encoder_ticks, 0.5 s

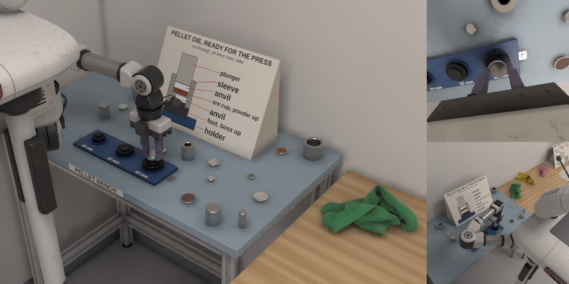R joints -59 97 88 139 85 86 100, 553 -58 61, 1 1 -100, 0 -100 -1, 38. Torso joints 631. Base. Camera -449 -1058 992, 66 52 -54, 62 -79 0
1377,3153,3052,3632,3012,3029,3182,38,631,0,0,2048

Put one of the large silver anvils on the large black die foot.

1377,3146,3071,3635,3031,3021,3179,30,631,0,0,2048
